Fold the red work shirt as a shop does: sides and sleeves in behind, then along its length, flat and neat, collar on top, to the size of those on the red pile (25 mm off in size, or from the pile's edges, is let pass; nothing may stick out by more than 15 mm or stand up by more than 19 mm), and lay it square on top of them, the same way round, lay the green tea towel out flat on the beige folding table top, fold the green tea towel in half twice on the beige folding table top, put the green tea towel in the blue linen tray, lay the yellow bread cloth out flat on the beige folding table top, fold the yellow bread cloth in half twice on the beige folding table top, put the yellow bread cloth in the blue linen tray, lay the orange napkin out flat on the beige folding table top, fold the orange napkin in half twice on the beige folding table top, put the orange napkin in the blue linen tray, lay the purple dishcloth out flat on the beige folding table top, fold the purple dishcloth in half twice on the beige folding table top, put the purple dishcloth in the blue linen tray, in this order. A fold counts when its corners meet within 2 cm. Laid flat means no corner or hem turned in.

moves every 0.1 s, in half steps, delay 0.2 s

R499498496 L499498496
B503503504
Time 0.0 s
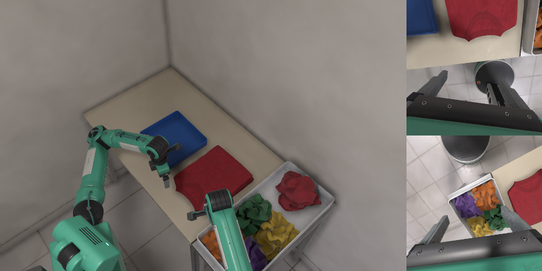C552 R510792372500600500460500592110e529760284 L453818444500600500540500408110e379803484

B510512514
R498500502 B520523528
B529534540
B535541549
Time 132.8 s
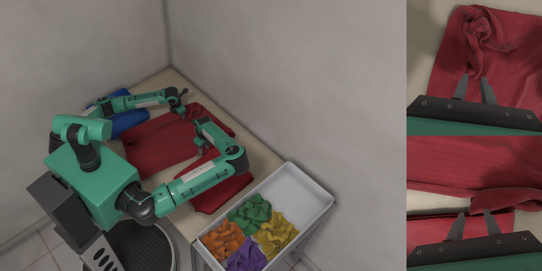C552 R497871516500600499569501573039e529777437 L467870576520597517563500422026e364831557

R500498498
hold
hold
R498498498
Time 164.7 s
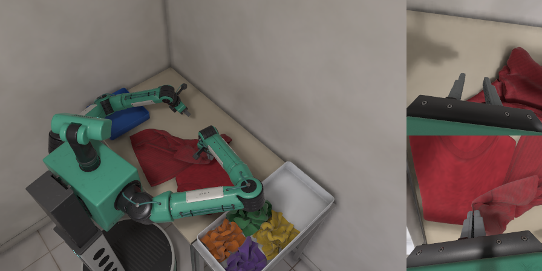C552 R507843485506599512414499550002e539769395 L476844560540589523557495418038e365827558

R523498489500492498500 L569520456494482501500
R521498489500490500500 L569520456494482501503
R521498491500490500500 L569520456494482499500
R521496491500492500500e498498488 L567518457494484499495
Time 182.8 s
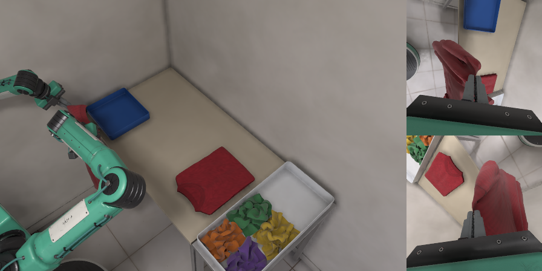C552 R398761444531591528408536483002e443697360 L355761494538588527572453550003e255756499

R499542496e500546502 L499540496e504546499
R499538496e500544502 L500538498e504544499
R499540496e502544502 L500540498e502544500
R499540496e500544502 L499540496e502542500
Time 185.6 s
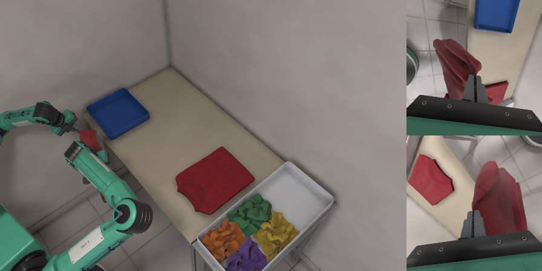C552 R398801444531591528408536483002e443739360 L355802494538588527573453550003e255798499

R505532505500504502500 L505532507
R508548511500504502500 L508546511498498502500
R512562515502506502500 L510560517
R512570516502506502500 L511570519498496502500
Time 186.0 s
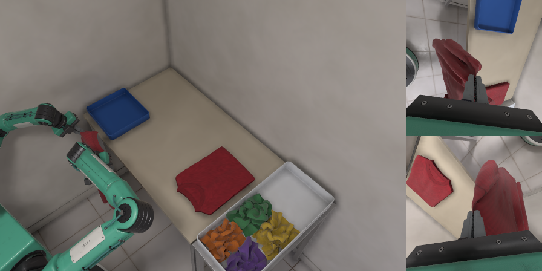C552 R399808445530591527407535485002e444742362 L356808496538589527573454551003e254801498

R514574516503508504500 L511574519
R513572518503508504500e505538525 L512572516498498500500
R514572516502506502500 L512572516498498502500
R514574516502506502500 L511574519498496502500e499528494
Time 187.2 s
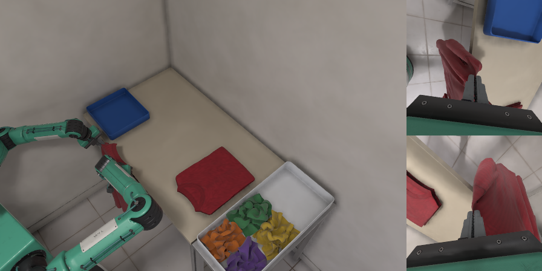C552 R411850460529592526405530499002e447766375 L367851511533591525572459556003e257819495

R549536546e493530521 L549534546
R548536544 L547534546
R544530540 L542528543
R539524533 L537524535
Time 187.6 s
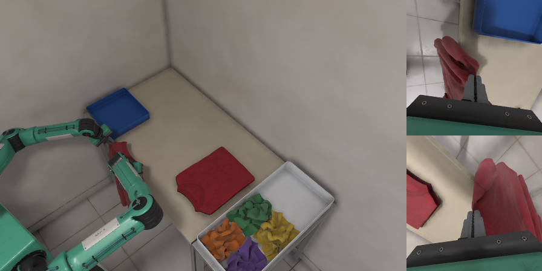C552 R421859470529592525405530499002e446773379 L377859521533591525572459556003e266822495

R527516523 L525514523e532500498
R516508512 L514506514
R505502503 L507500505
hold
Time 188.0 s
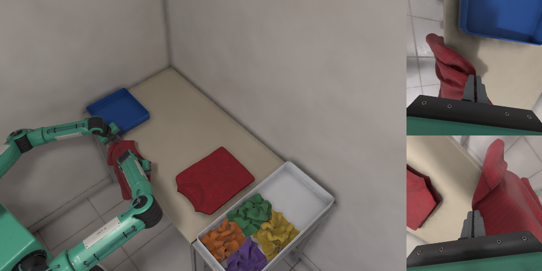C552 R428865477529592525405530499002e445778382 L384864528533591525572458556003e275823494

R500498498
hold
hold
hold
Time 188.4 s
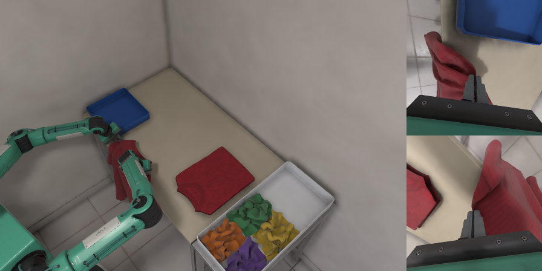C552 R428865477529592526405530499002e445778382 L384865529533591526572458556003e275823494

B501500500
B505499500
B512497500
B519496500
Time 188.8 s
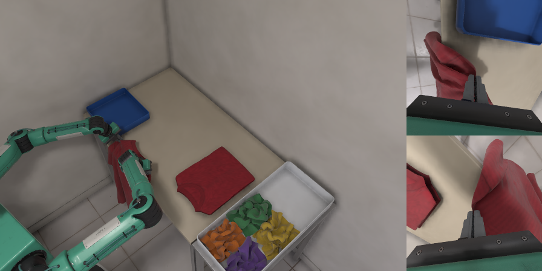C552 R428865477529592526405530499002e445778382 L384865529533591526572458556003e275823494

B526495500
B532493500
B537492500
B542491500
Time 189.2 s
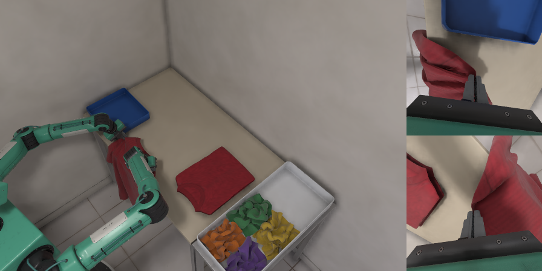C552 R435865483529592525405530499002e450779387 L391865535533591525572458556003e281823499

B546490500
B550489500
B554489499
B556488499
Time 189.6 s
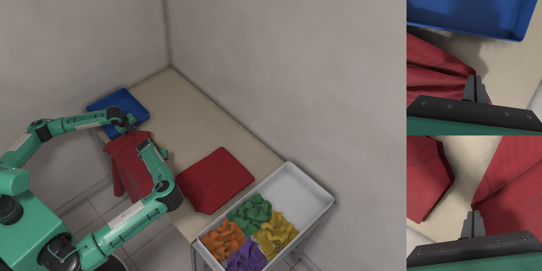C552 R449865494529592526405530499002e464779398 L405865546533591525572458556003e294823510

B556488500
B557488500
B556488500
B556488500
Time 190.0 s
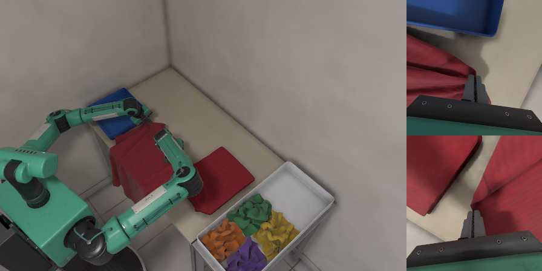C552 R468865510529592525405530499002e482778413 L424865562533591525572458556003e313823525

B553489500
B550489500
B546490500
B542491500
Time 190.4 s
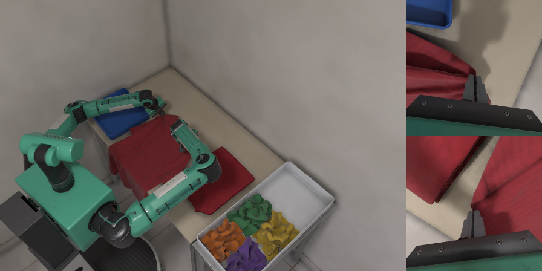C552 R486865525529592525405530499002e500778429 L442865577533591525572458556003e331823541

B538492499
B532493500
B526495500
B519496500
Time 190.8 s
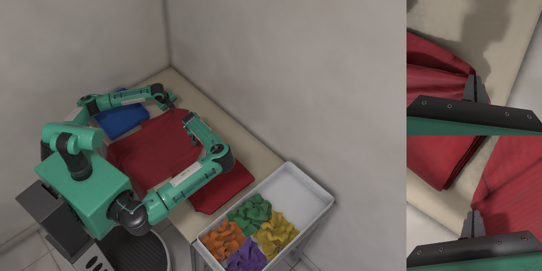C552 R499865536529592525405530499002e514778440 L456865588533591525572458556003e345823552

B512497500
hold
hold
hold
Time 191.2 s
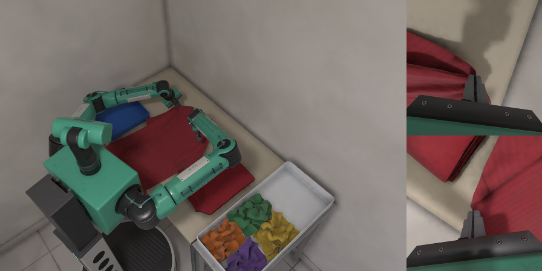C552 R505865541529592525405530499002e521778446 L461865593533591525572458556003e352823558

hold
hold
hold
hold
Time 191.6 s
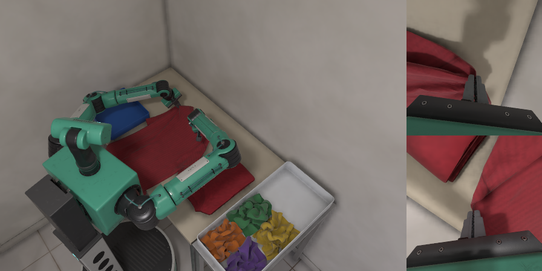C552 R505865540529592525405530499002e521778446 L461865592533591525572458556003e352823558

hold
hold
L500498498
hold
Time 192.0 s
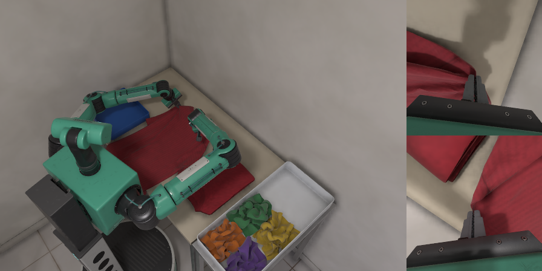C552 R505865540529592525405530499002e521778446 L461865592533591525572458556003e352823558

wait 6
R504500501500502500500 L502498502
R509502505502504502500 L507500505
R516504512504506501500 L515502510
R524504517506510503500 L522504515502500498500
R534506524509512505500 L529508520
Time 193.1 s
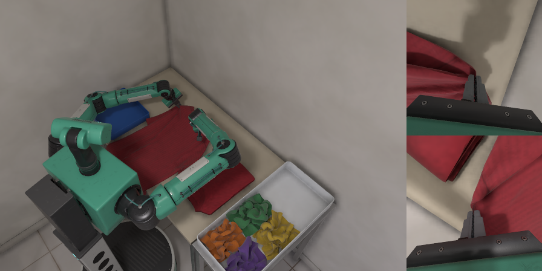C552 R506865541529592526404529501002e521779446 L462865593533591525572458556003e353823558

R538508529509514505500 L532510526504498497500
R541510531509516505500 L534510528504498497500
R539510531509516505500 L534508528503500495500
R538512529511516505500 L534508528503500495500
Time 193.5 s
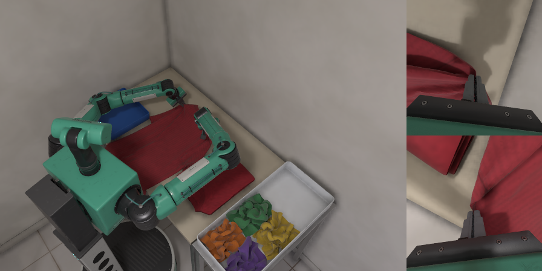C552 R513867547528592528404526511002e521783447 L468868598534590527571457555003e359824557

R538512529511516505500 L534508528
R538512529509514505500 L534512526502498498500
R538516529506512503500 L536514525
R536518529 L534518528502500498500
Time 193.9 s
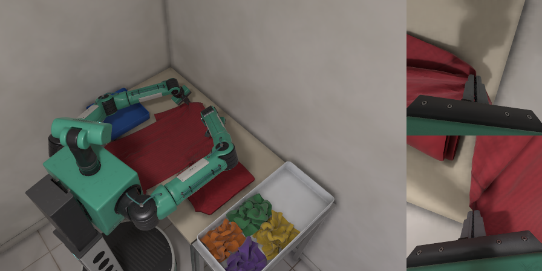C552 R521870554528591531405521523002e520788450 L476870605536589528570455555003e368824555

R534520530 L534518528
R536522527 L534522528
R536524525 L532522526
R531520522 L529520522
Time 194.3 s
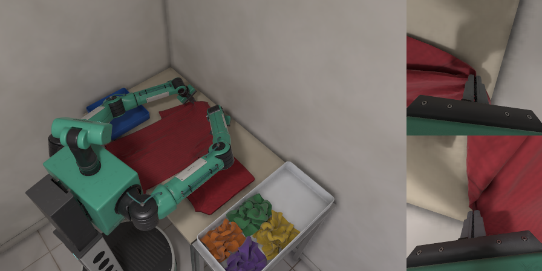C552 R530875562528591531406519527002e514796455 L484875612537589528570454555003e382823550

R525516519 L523516519
R516510512 L516512512
R509506507 L507506507
hold
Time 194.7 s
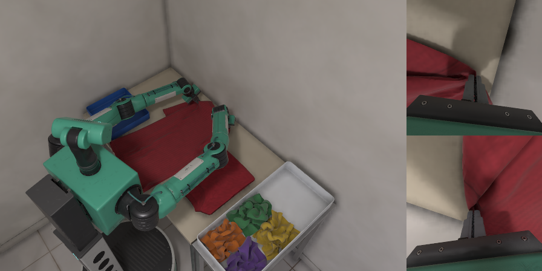C552 R535879566528591531406519527002e510801459 L489879616537589528570454554003e392821546

R500500498
L495498497
hold
hold
hold
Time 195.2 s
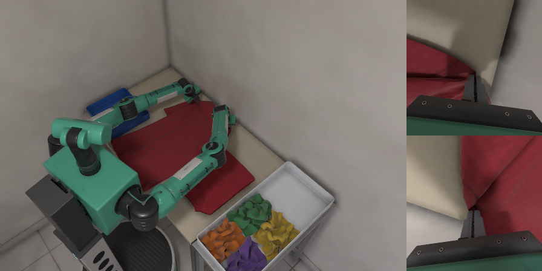C552 R536880567528591531406520527002e508802461 L490880617537588528570453554003e397819543

hold
hold
L493496495
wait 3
R499500496502500500528 L497498494500498500527
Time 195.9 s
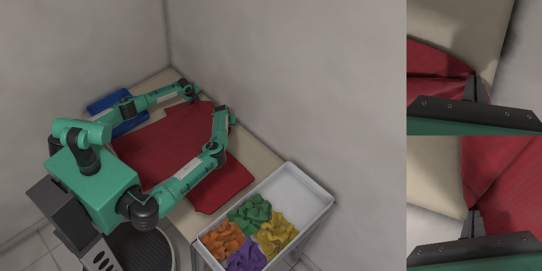C552 R536880567528591531406520527002e508802461 L490880617537588529570453554003e396820544

hold
hold
hold
hold
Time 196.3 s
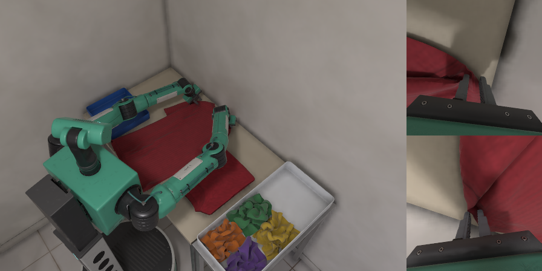C552 R537880566528591532406520528026e509802460 L490879617537588529569453555030e396819544

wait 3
R498496498
R498496500
R498496500
hold
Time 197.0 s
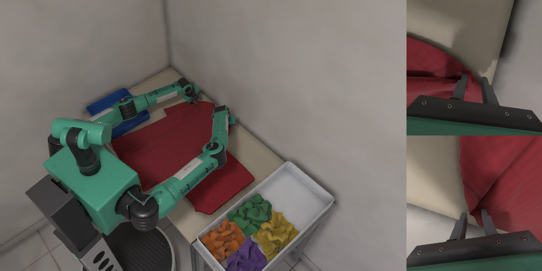C552 R536880567528590532406519528030e509802460 L490879617537588529569453555029e396819544

hold
R499486496 L495492497
R499474492 L494478497
R500452486 L492454499
R499434480 L488434500502502500500e482474519
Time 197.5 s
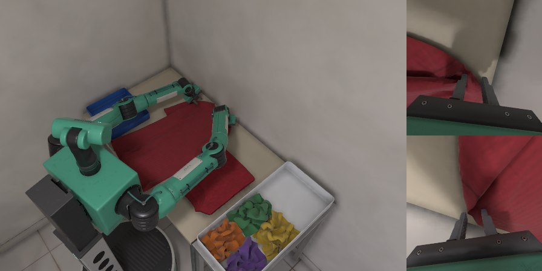C552 R536879567528591532406519528030e509802460 L490879617537588529569453555030e396819544

R502428467500504502500 L474428504502506502500
R502436453499508504500 L462434505503512504500
R508448440499512506500 L452448506505522507500
R509458432499514506500 L446460507510528511500
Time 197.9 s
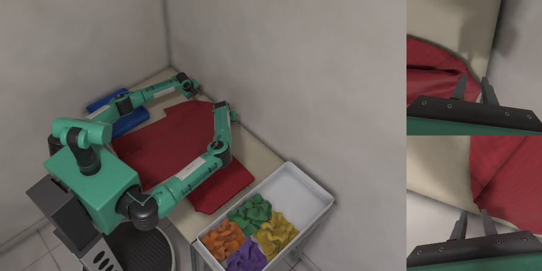C552 R537866562528591532406519529030e517791453 L486866618537589529571453552030e387815551

R512468424499516508500 L441468510510530513500
R511474420499518508500 L437472511510532513500
R511476418499518508500 L435474511508532513500
R511476418499518506500e532474439 L435476511508532513500e454484518
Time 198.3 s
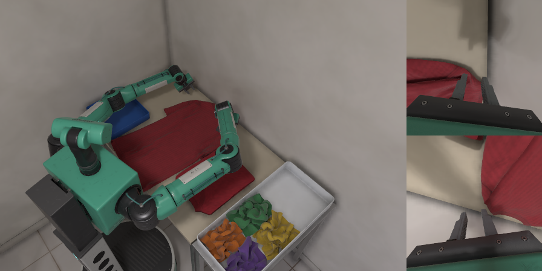C552 R538859550527592529409515537030e524785443 L477859620535589528582456537030e378814555

R513476417501518506500 L435474511510532513500
R511476420499518508500 L435474511510532513500
R511476420499518508500 L435476509510530513500
R511476420499516508500 L437476511510530513500
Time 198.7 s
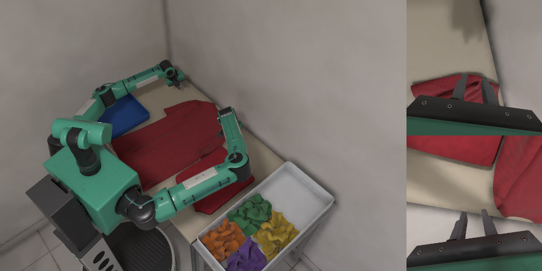C552 R541854533527593526414511549030e532779428 L463854623533591526592463513030e366811559

R511478418499516508500 L437476511508532513500
R513478417499518508500 L437474511508532513500
R511478418499518508500 L435474511510532515500
R511478418499518506500 L435474509510532513500
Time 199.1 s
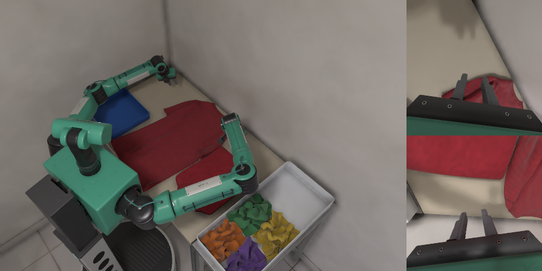C552 R544848515524595522420506560030e538775409 L449849626530592524595472486030e352809562

R511476420499518506500e509488432 L435474509510530513500
R512476422499516506500 L437476511510530513500
R510476428499516506500 L443478510508528513500
R510482438499514506500 L451482509506524511500
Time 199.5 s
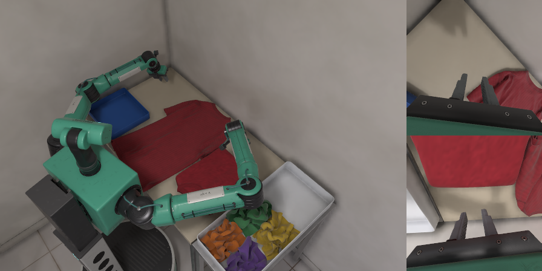C552 R546844498522596519429502570030e540773394 L435844628527593525592483463030e342805563

R506486457501510504500 L467486507505518507500
R502492473500506502500 L478492503503510504500
R500496486498502502500 L488496500502504502500
hold
